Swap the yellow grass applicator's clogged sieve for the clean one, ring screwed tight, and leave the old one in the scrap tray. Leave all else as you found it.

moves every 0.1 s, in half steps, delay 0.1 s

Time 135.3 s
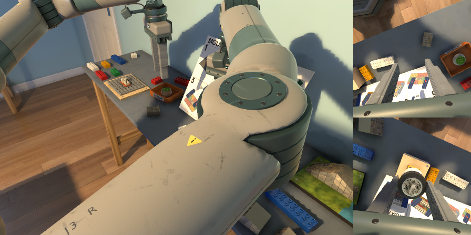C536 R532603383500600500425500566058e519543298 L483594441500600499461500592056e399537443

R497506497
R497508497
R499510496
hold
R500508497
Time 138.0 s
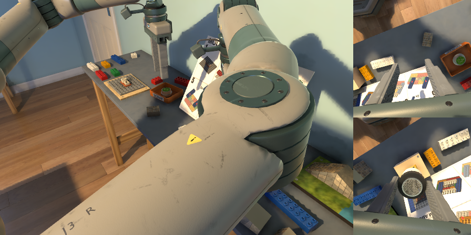C536 R532603383501600500515500599058e519542298 L483593440500600499461500592056e399537443

R499500498501576502500
R499500498501576502500
R499500498503576500500
R497500497503576500500
R497500497503576500500
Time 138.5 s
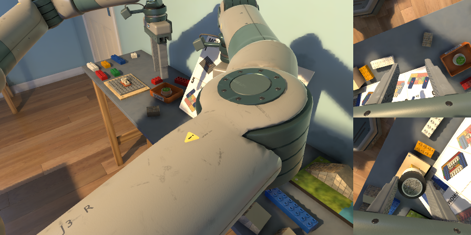C536 R532603383500600500558500581058e519542298 L483594440500600499461500592056e399537443

R499500498503578500500
R499500498503576500500
R499500498502568499500
R499502498502554499500
R499502498502536499500
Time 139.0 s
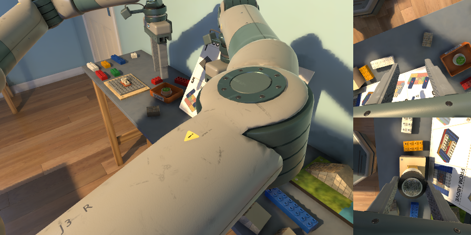C536 R532603383500600500592500540058e519541298 L483593440500600499461500592056e399537443

hold
hold
hold
hold
hold
R500500497502502499505
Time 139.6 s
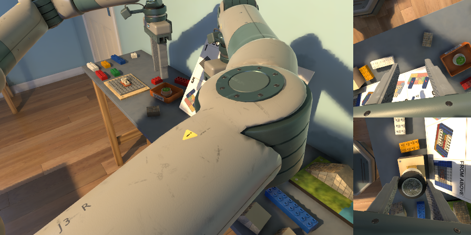C536 R532603383500600500595500532058e519541298 L483593440500600499461500592056e399537443

hold
hold
hold
hold
hold
R500502497
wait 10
R500502497502504499500
R500502497502516499500
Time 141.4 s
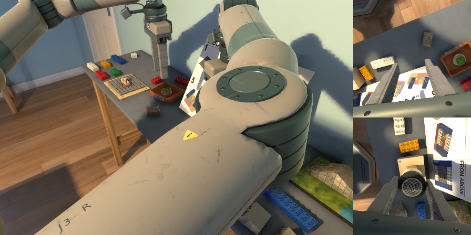C536 R532603383500600500595500531058e519541298 L483593440500600499461500592056e399537443

R500502497502528499500
R500502497502536499500
R500502497502540499500
R500502497502542499500
R500502497502542499500
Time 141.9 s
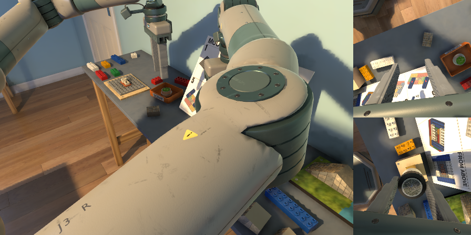C536 R532603383500600500599500512058e519541298 L483593440500600499461500592056e399537443

R500502497502542499500
R500502497502542499500
R500502497502542499500
R500502497502542499500
R500502497502542499500
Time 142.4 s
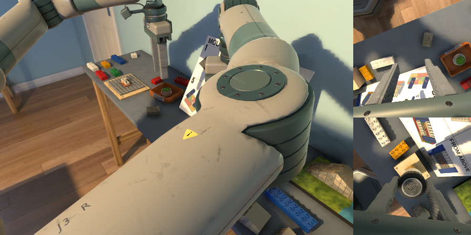C536 R532603383500600500598500480058e519540298 L483593440500600499461500592056e399537443

R500502497502542499500
R499502496500542500500
R499502496500542500500
R499502496500542500500
R499502496500542500500
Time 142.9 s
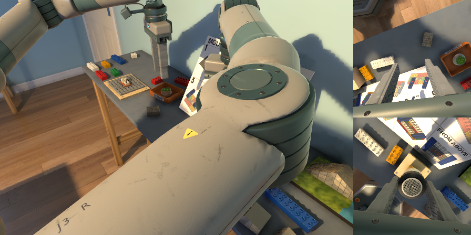C536 R532604383500600501589500455058e519540298 L483593440500600499461500592056e399537443

R499502496500542500500
R499502496499538498500
R499502496499526498500
hold
hold
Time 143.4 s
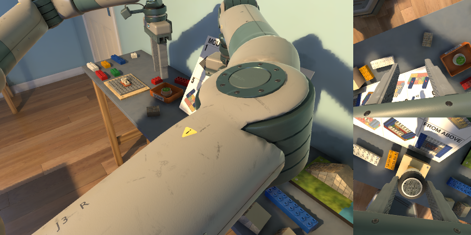C536 R532604383500600501576500435058e519540298 L483593440500600499461500592056e399537443

hold
hold
R499502496500502500500
R499502496500524500500
R499502496500550500500
R499502496500574500500
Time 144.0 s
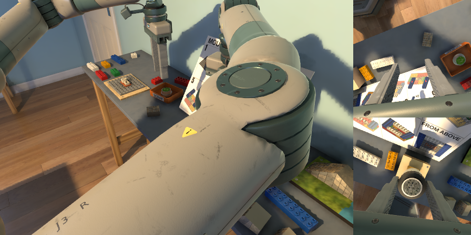C536 R532604383500600501571500429058e519540298 L483593440500600499461500592056e399537443

R499502496500586500500
R499500496500590500500
R499500496500592500500
R499500496500592500500
R499500496500594500500
